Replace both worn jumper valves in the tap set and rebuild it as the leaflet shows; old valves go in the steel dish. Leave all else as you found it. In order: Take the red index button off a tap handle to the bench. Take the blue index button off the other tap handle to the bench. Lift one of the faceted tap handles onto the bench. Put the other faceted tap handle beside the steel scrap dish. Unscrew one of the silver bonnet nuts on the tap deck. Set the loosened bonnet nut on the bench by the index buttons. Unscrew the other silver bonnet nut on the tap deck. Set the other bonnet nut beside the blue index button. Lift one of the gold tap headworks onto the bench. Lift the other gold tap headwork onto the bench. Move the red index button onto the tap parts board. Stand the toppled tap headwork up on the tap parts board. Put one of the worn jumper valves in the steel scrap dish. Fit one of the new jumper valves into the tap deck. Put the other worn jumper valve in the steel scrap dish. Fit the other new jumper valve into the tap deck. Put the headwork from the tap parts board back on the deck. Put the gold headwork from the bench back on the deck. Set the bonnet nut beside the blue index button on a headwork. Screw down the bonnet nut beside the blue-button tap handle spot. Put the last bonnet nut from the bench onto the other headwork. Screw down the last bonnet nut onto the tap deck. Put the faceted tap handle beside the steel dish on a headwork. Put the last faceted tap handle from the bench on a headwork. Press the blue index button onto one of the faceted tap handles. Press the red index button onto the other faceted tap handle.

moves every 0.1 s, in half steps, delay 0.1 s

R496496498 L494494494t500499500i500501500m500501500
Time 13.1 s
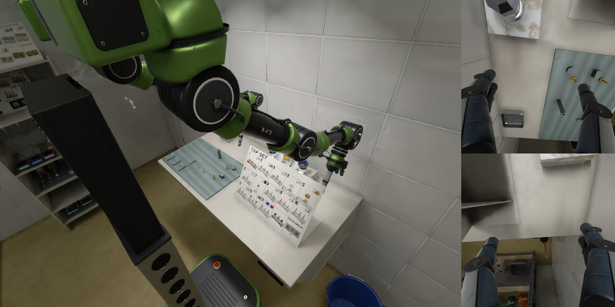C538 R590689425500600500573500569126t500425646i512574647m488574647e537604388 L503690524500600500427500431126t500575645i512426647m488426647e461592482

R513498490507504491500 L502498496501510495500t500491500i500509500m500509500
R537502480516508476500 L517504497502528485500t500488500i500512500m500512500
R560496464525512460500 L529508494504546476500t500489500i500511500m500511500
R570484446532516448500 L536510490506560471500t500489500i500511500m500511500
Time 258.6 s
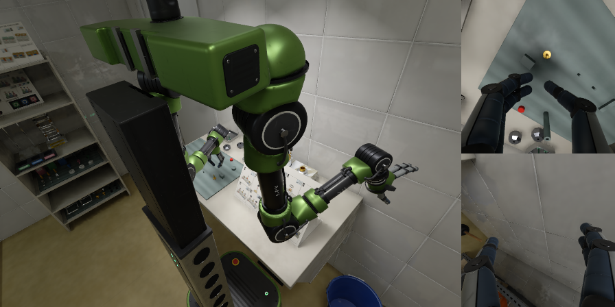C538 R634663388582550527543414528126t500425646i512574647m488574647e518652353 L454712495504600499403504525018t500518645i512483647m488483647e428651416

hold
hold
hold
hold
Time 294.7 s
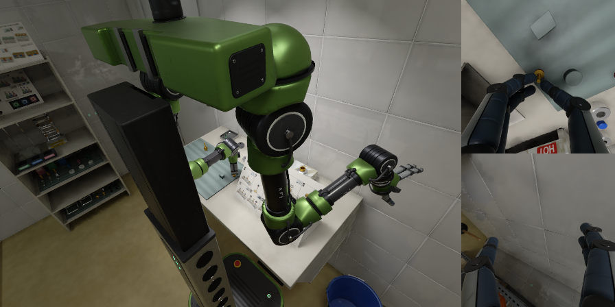C538 R635663387582550527543414529126t500425646i512574647m488574647e522652350 L479724491500600495498505600004t500511646i512490647m488491647e425650411

Lt500498499i500502499m500503499
Lt500496498i500504498m500504498
hold
Lt500496498i500505498m500503499
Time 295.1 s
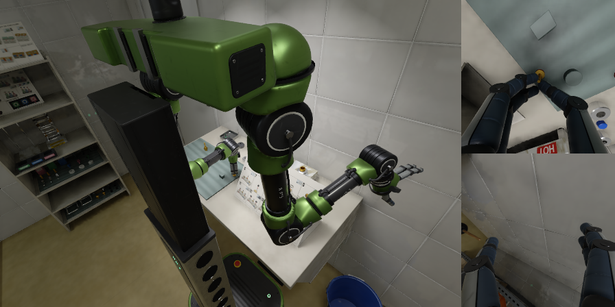C538 R635663387582550527543414529126t500425646i512574647m488574647e522652350 L479724491500600495498505600000t500508645i512492647m488496646e425650411

Lt500496499
hold
L498494501
L497486499
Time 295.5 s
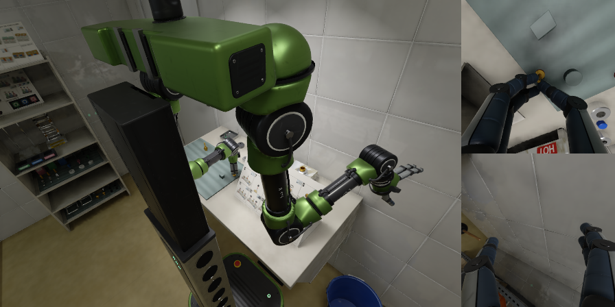C538 R635663387582550527543414529126t500425646i512574647m488574647e522652350 L479724491500600495498505600000t500507645i512492647m488497646e425650411

L497482499
hold
hold
hold
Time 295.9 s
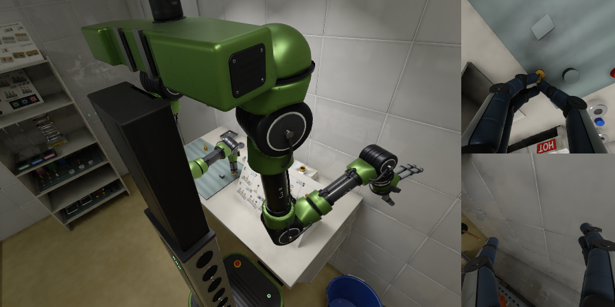C538 R635663387582550527543414529126t500425646i512574647m488574647e522652350 L479722491500600495498505600000t500507645i512492647m488497646e425650411

hold
L500488500
L500474500
L501454502
L505434504502500499500
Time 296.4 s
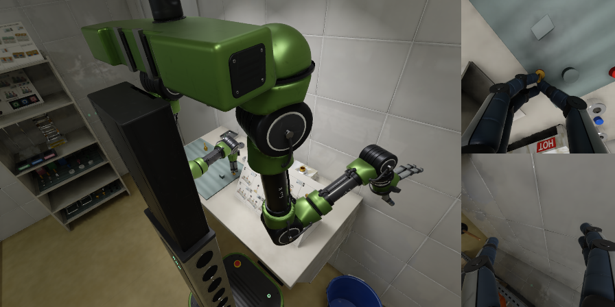C538 R635663387582550527543414529126t500425646i512574647m488574647e522652350 L479721491500600495498505600000t500507645i512492647m488497646e425650411

L525416518508500493500
L547402532515500486500
L570398547519502482500
L586398551520502479500
